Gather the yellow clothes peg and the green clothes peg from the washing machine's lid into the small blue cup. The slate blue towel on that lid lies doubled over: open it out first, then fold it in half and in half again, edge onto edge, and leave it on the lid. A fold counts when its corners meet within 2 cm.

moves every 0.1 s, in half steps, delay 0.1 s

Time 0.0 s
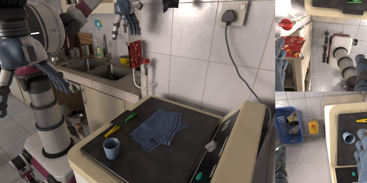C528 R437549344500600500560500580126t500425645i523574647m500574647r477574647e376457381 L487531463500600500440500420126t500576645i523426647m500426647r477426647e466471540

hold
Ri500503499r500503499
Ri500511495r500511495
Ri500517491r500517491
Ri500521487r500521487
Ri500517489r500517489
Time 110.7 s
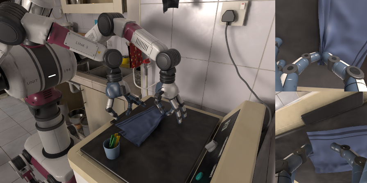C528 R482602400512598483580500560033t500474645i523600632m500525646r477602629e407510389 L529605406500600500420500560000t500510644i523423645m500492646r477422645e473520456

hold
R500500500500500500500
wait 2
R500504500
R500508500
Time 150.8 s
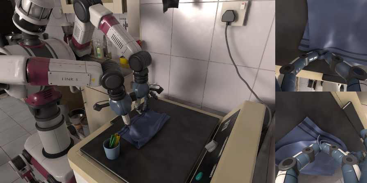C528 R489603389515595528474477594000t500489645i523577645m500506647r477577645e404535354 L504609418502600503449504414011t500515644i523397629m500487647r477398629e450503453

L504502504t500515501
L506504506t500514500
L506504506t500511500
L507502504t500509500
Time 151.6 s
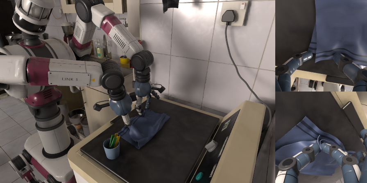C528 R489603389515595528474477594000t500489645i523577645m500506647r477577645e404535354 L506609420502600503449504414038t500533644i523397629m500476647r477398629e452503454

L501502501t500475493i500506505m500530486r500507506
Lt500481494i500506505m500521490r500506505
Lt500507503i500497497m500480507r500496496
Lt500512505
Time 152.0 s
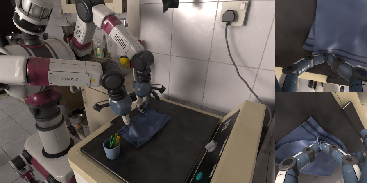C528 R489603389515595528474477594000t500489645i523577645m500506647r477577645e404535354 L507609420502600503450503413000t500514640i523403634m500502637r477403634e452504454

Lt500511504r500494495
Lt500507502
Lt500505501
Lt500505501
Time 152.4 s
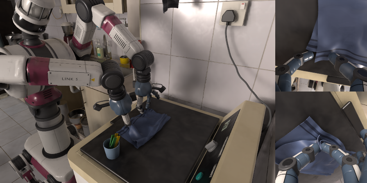C528 R489603389515595528474477594000t500489645i523577645m500506647r477577645e404535354 L507609421502600503450504413030t500524644i523398629m500477647r477397629e452503454

hold
Lt500504501
hold
L500502500
L500496500
L500488500t500503501
R496500501 L499478499501500501500
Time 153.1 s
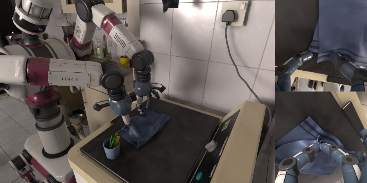C528 R489603389515595528474477594000t500489645i523577645m500506647r477577645e404535354 L507609421502600503450503413033t500527645i523398629m500476647r477397629e452503454

R490500504500502500500 L493474499500498503500t500499500
R483500509500504500500 L486478497500494506500t500498499
R475500512500506500500 L482486496500492508500
R473500513500506500500 L480492495500492508500
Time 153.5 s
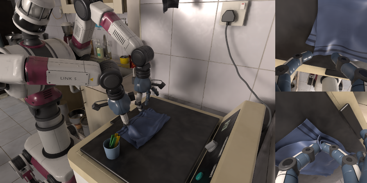C528 R487603390515595528475477594000t500489645i523577645m500506647r477577645e403533353 L505604420500600503452503412034t500528645i523398629m500476647r477397629e450501455

R475500512501506501500 L482498496499494507500t500499500
R482500510501504501500 L486500497500494506500
R486500506500504500500 L490500499500496506500
R492500503500502500500 L493500499500498503500
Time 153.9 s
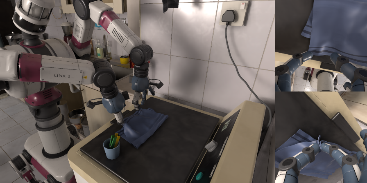C528 R482603393516595527479476595000t500489645i523577645m500506647r477577645e399530351 L501603420495600503456500410033t500527645i523398629m500476647r477397629e450501455

hold
R500500500
hold
hold
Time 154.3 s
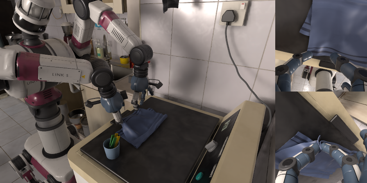C528 R481603393516595527480476595000t500489645i523577645m500506647r477577645e399529351 L500603419493600503457500410032t500526645i523398629m500476647r477397629e450501455

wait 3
L497504503499498499500
L493506507499496496500
L487510510498494493500
L486514509497492492500
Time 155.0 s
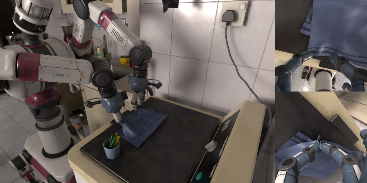C528 R481603393516595527480476595000t500489645i523577645m500506647r477577645e399529351 L500604420495600502458500409032t500526645i523398629m500476647r477397629e449500456

L489520509497494494500
L492522509499496496500
L494520506
L497516500499498499500
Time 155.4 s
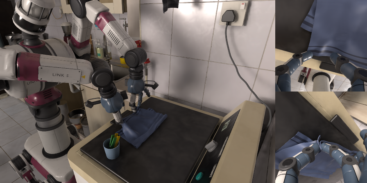C528 R481603393516595527480476595000t500489645i523577645m500506647r477577645e399529351 L498608422499600500462500407032t500526645i523398629m500476647r477397629e446499455

L500512500
hold
L500506500
L500506500
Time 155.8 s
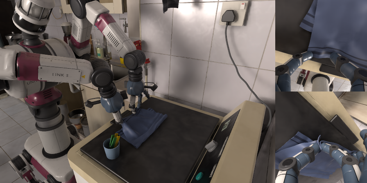C528 R481603393516595527480476595000t500489645i523577645m500506647r477577645e399529351 L497609422500600499463499407032t500526645i523398629m500476646r477397629e447499455

Lm500499500
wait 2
Lm500499501
Lt500495500m500503501
hold
L499504499m500504500
Lt500495500m500504500
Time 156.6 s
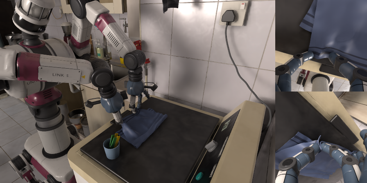C528 R481603393516595527480476595000t500489645i523577645m500506647r477577645e399529351 L497609422500600499463499407027t500523645i523398629m500478646r477397629e447499455

L500506497m500504500
L500504497t500496500m500504500
Lt500496500m500504500
L499506499t500496500m500504500
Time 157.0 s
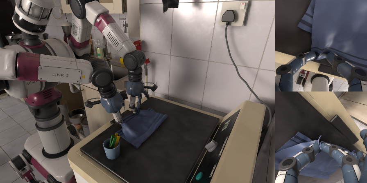C528 R481603393516595527480476595000t500489645i523577645m500506647r477577645e399529351 L497609421500600499463499407018t500519645i523398629m500483646r477397629e447500455

Lt500496501m500504501
L499504499t500496501
Lt500496500m500504500
L499506499t500495500m500505500
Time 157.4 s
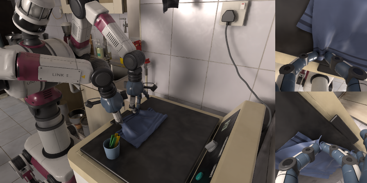C528 R481603393516595527480476595000t500489645i523577645m500506647r477577645e399529351 L497609421500600499463499407009t500515645i523398629m500487647r477397629e446500454

Lt500495500m500505500
Lt500495500m500504500
Lt500499500m500505500
Lm500505500
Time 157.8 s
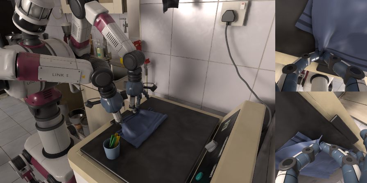C528 R481603393516595527480476595000t500489645i523577645m500506647r477577645e399529351 L497609421500600499463499407003t500512645i523398629m500491647r477397629e446500454

Lm500506500
Lt500493497m500509496
Lt500480491i500503503m500526485r500503503
Lt500470483i500506505m500538471r500506505
L501506501t500467480i500506505m500542465r500508506
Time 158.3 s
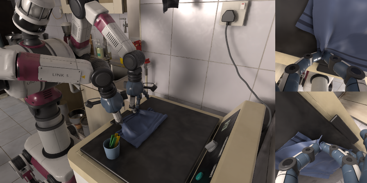C528 R481603393516595527480476595000t500489645i523577645m500506647r477577645e399529351 L497609421500600499463499407000t500512645i523399630m500495646r477399630e446500454

Li500506505r500506505
Li500506505r500506505
R501498499 L501502501t500468480i500507505r500507505
R504494499501502499500 L506494500501500499500i500507504r500506504
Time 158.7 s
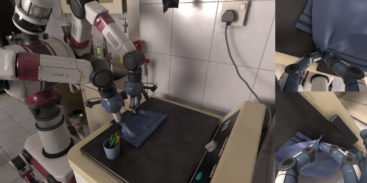C528 R481603393516595527480476595000t500489645i523577645m500506647r477577645e399529351 L497609421500600499463499407000t500511645i523405636m500495646r477405636e446500454

R506488497503504497500 L510482498501500496500i500507504
R507482496503504494500 L514468494500500494500i500507504r500504502e499490513
R511474494504506493500 L518456490498500493500i500507504r500505503e499484521
R520466491505508491500 L528444485497498492500i500507504r500505503e493486516
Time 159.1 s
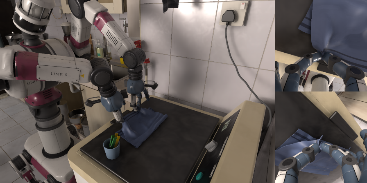C528 R482601393519594528481475595000t500489645i523577645m500506647r477577645e398528351 L498606420502600499463500407000t500511645i523414641m500495646r477412640e445499455

R524458487505508489500 L534438480497498489500r500505502e485488507
R529452481505508486500 L538436475495500485500i500504502r500503501
R532446478504508484500 L542438474494500483500r500502501
R536446477504508484500 L545442471494500483500r500504502
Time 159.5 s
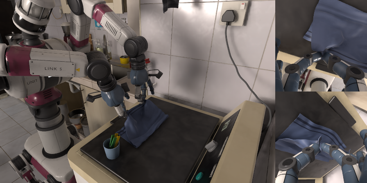C528 R487592390528591530485473595000t500489645i523577645m500506647r477577645e395526350 L505593416510599497464501407000t500511645i523420645m500495646r477418643e443496458

R542448471504510484500e499498499 L547448468493500482500
R546456467501510482500e501506496 L552456464493500482500i500501500r500503501
R552466464500508480500t500518491m500473484e507506501 L557466461493500482500
R557478461498508479500t500521489m500469480e514512503 L561478456494500483500
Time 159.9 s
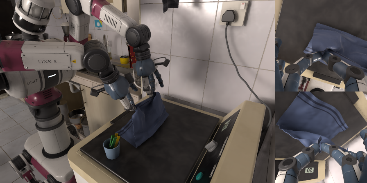C528 R496581384540587530488473596000t500489645i523577645m500506647r477577645e395526349 L515582409523597492464500407000t500511645i523422645m500495646r477422645e442496457

R560490458497508480500t500519491m500472484r500499500 L564490453495500485500
R561500456494508480500t500521489m500469480 L566500452495500485500
R563506455494508480500t500524487m500464476r500501500 L564506453494500486500
R561518456493508479500t500527485m500461472r500501500 L561516456494500486500
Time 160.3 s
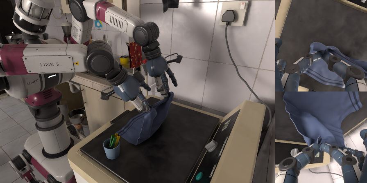C528 R508578375554581525490477597000t500489645i523577645m500506647r477576645e398529350 L529579399533594488464501407000t500511645i523423645m500495646r477422645e448503451

R559530459491508480500t500530482m500457467 L560530458494500486500
R554542461491508483500t500532479m500454462 L557544458496500487500
R552550464490510485500 L553550462496500487500
R546556467490510485500 L546554464494502489500
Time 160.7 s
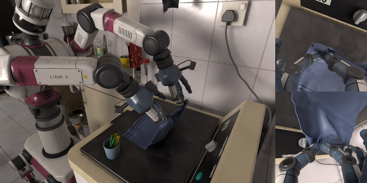C528 R521583366565574518492483598000t500490645i523577645m500505647r477578645e404536352 L542584390541590485464501407000t500511645i523423645m500495646r477422645e456514445

R540556472491508486500t500532479 L540554469496500490500
R533550477491508489500 L535552475497500492500
R527542481493506490500 L527544481497500492500
R518530487496504493500 L518530487
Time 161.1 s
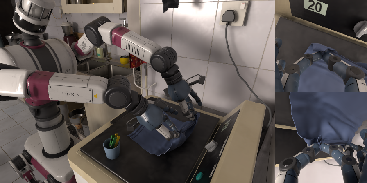C528 R530594359572569509497490599000t500490645i523577645m500505647r477578645e409544355 L551595383547587483464501407000t500511645i523423645m500495646r477422645e462526441

R511522491497504497500t500529482m500458467r500499500 L511518491
Rt500524487i500497501m500464476r500497501 L507512496499500499500
R503504500499502499500t500519490i500496502m500472483r500496501
Rt500517492i500498501m500474486r500498501
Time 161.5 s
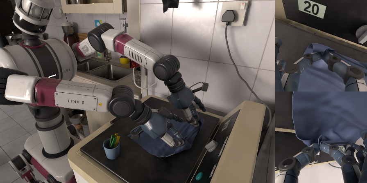C528 R533599357574567505499493600000t500490645i523576645m500506647r477576646e411547356 L554600381549585482464501407000t500511645i523423645m500495646r477422645e464531439

Ri500501500r500501500
R500502500
Ri500502499m500474485r500502499
hold
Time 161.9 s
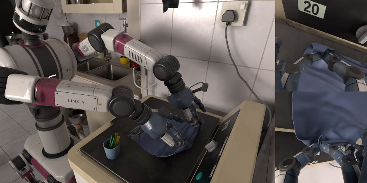C528 R533599357575566505500493600000t500489645i523576646m500506648r477576646e411547356 L554600381549585482464501407000t500511645i523423645m500495646r477422645e464531439

hold
Ri500501500
R499498501 L499498501
R492494506501500504500r500501500 L493492507501500501500
R483488514504500507500 L485484513501502504500
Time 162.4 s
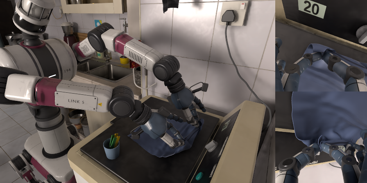C528 R532599357575566505500493600000t500489645i523577645m500506648r477577645e411547356 L553600381549585482464501407000t500511645i523423645m500495646r477422645e464531439

R475482523504500510500 L478478520500502506500
R467480532506500514500e486470495 L474478527502502507500
R460480539507502518500 L467478535504502510500
R456486543509506522500 L460484539506504514500
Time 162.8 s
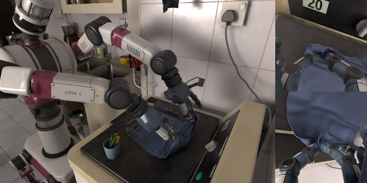C528 R527595362570571507501490599000t500489645i523577645m500506648r477578645e408541356 L549596385546587482463500407000t500511645i523423645m500495646r477422645e461524442

R454496548509508525500t500520489m500470481 L458494543505504515500
R454504550508508527500t500523487m500465477 L460504545506504517500
R456512552508508527500t500526485m500462473 L463514545509504517500
R457518550508508527500t500529483m500459469 L463520545509504517500
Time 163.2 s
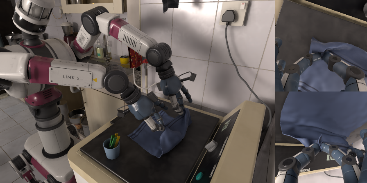C528 R518594372558581508508484598000t500489645i523577645m500506647r477578645e406533358 L541594394537592484460500408000t500511645i523423645m500495646r477422645e458514447

R461526549505508527500t500528484m500460471r500499500 L466524545509502520500
R466528547502506524500t500523487i500499500m500466477r500498500 L470526543509502520500
R473526540502504521500t500517492i500498501m500474485r500498501 L474528536507502518500
R477522530502504516500i500499500 L479524527506502514500
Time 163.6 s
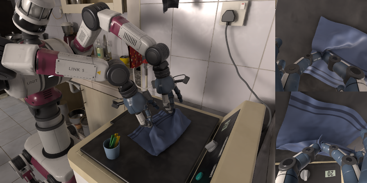C528 R509599382543590509516483597000t500490645i523577646m500505647r477577646e408529363 L533599403524596489458500409000t500511645i523423645m500495646r477422645e459511451

R483518523500504511500r500501500 L486518520504500510500
R489512517500502508500i500501499 L489512514504500507500
L495506509
R499502501
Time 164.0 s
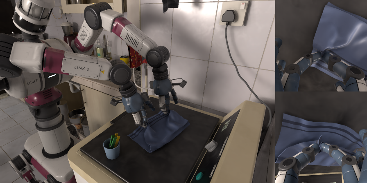C528 R505603388535593508521484597000t500489646i523576646m500506648r477576646e410529366 L530603408517598492458500409000t500511645i523423645m500495646r477422645e461511452

Ri500501500
hold
hold
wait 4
R504496493501496499500 L503498494499500499500
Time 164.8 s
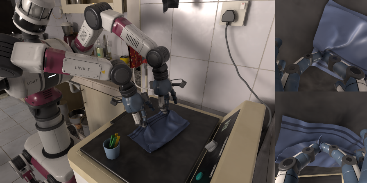C528 R505603388534594509520484597000t500489646i523578645m500506648r477577646e410529366 L529603409516598493457500409000t500511645i523423645m500495646r477422645e461511452

R508494483501494499500 L505494489497500497500
R514492474500490497500 L507492481499498496500
R518490470501488496500 L509490479497498494500
R522488466503486494500 L511488474497498492500
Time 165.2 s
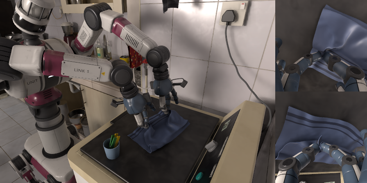C528 R507602384535593511515483597000t500489646i523578645m500506648r477577646e410531365 L531602406518598492458500409000t500511645i523423645m500495646r477422645e460511452

R523486464501486493500 L511486474497498492500
R521488467501486493500 L511488477497496494500
R516490471501488496500 L511490480497498494500
R514492477500490497500 L508492483499498496500
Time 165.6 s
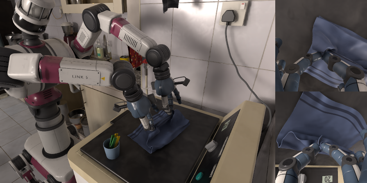C528 R512599376537591517503481598000t500489645i523578645m500506648r477577646e411538362 L533599400524597490460500408000t500511645i523423645m500495646r477422645e459513449

R511494483500492497500 L505494489499498496500
L503496494
hold
R500500500
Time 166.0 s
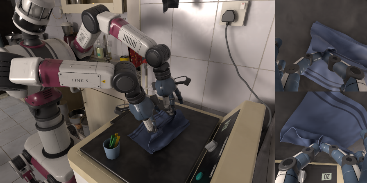C528 R513598374538591518499481598000t500489645i523578645m500506648r477577646e412539362 L534598398526596489461500408000t500511645i523423645m500495646r477422645e459514448

hold
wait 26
R493502502497502503500 L494502500e501496504
R486506503494506506500e496492499 L487504499501500501500
R479508505492510509500 L482504499
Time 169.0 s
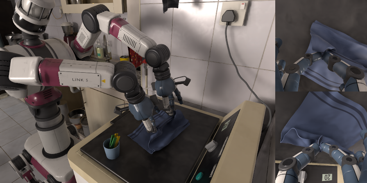C528 R513599374537591516501482598000t500489645i523578645m500506648r477577646e412539362 L533599398525596489461500408000t500511645i523423645m500495646r477422645e459513448

R473512505489512512500 L477508498500500503500
R470514508486512514500 L476510499501500504500
R471516510485512516500 L476510502501500504500
R476518516488512516500 L483510506501500504500
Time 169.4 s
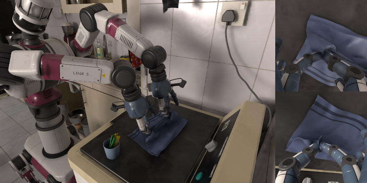C528 R507601375530595506510491599000t500489646i523578645m500506648r477577646e411535364 L528600398523597490461500408000t500511645i523423645m500495646r477422645e457512448

R486518523489512514500 L492510514501500504500
R499518530493508513500 L503510523503500506500
R508518532496506510500 L512508528503500506500
R511516532500506508500 L513508529501502504500
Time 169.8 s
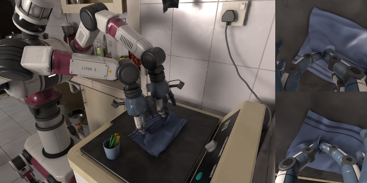C528 R505605380521598498518498598000t500489646i523578645m500506647r477577646e414534370 L527602402520598492461500408000t500511645i523423645m500495646r477422645e457511449

R509510531503506506500 L512508528501502504500
R506508525504504504500 L509506522501502504500
R505506518504502504500 L506504517501502504500
R502504510503502503500 L503502511
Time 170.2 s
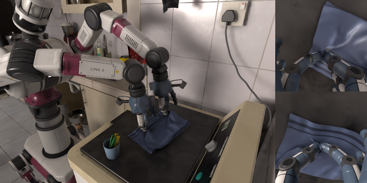C528 R506608386517599499522497598000t500489646i523578645m500506647r477577646e418537376 L530604407517598492459500409000t500511645i523423645m500495646r477422645e461511452

L501502504501500501500
R500500500 L500500500
hold
hold
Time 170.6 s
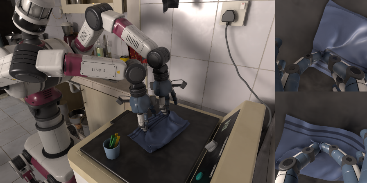C528 R507608387516599500522497597000t500489646i523578645m500506647r477577646e419539378 L530604408516598493459500409000t500511645i523423645m500495646r477422645e462512452

hold
hold
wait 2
R494500503500506500500 L497502503503500503500
R490500507501512501500 L494506506506498506500
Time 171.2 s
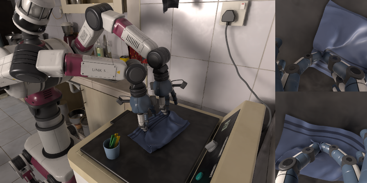C528 R507608387516599500523497597000t500489646i523578645m500506647r477577646e419539378 L530604408516599493459500409000t500511645i523423645m500495646r477422645e462512452

R486498509500516503500 L490510507506496508500
R483500509501518504500 L486512506507496510500
R482500505501518504500 L484512502507496510500
R479500499503516506500 L482510496507498510500
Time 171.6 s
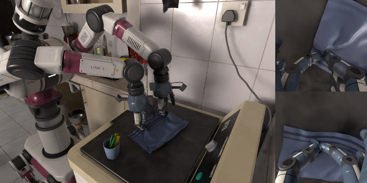C528 R503608389514599499534496594000t500489646i523578645m500506647r477577646e418536378 L527606409510600498461502408000t500511645i523423645m500495646r477422645e462513451

R483500498504512504500 L486512495506498508500
R487504499503508503500 L489510497
R493506499 L493508499
R496506499 L496506499501500501500
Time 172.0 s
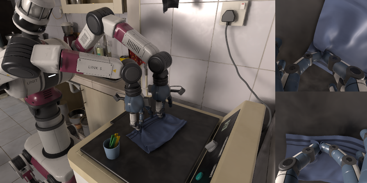C528 R500608389511599500542495591000t500489646i523578645m500506647r477577646e417534376 L524608409505600502462504407000t500511645i523423645m500495646r477422645e463516449

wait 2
Rt500519490m500472483r500501499 L501502501
Rt500522488m500468479
Rt500517491i500499500m500474485r500499500
Rt500519491m500472484r500500501
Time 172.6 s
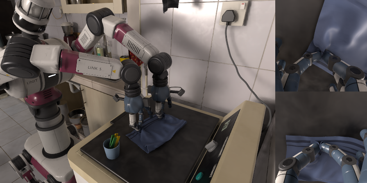C528 R500609389511599500542496591000t500489645i523576645m500506647r477577646e417534376 L524609409505600502462504407000t500511645i523423645m500495646r477422645e463516449

Rt500522489m500468480r500501500
Ri500501500
hold
Rt500523487m500466477
R500502500t500526485m500462473 L500502500
R500504500t500529483m500459469 L500504500
Rt500531480m500456464
Rt500532479m500454462
hold
Rt500532479
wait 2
Rt500531480i500501499m500456464 Lt500469481i500499500m500540468r500499500
Rt500518489i500509496m500472480r500508496 Lt500482489i500491496m500526482r500492496
Rt500496498i500519489m500502496r500516491 Lt500503498i500483491m500498497r500486492
Rt500483500i500518488m500520500r500522485 L501504501t500515500i500483490m500481500r500483490
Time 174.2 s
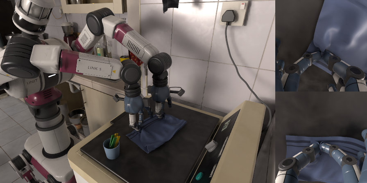C528 R500609389511599500542496591000t500490645i523583643m500506647r477582643e417534376 L524609409505600502462504407000t500512644i523417643m500494646r477418643e463516449

Rt500480501i500515489m500522500r500516488 Lt500517501i500488492m500478501r500484489
R499500499t500479501i500510492m500521501r500511492 Lt500518501i500494495m500480502r500488491
Rt500483500m500509500 Lt500515501i500495496m500492501r500495495
Rt500487500m500502500 Lt500511501r500496496
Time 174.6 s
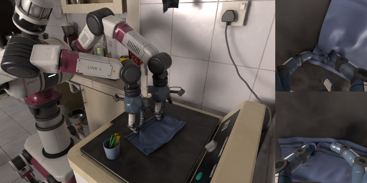C528 R500609389511599500542496591039t500472644i523602630m500528646r477602629e417534376 L524609409505600502462504407037t500528644i523403634m500473646r477400631e463516449

Li500493494m500501500
R501502496t500506500i500498501m500490498r500498502 L501504501500500500500i500496496
R500504494t500520496i500495504m500476492r500494505 Lt500502501m500501500
R498504493t500530491i500494505m500463483 L501504504t500500501i500499499
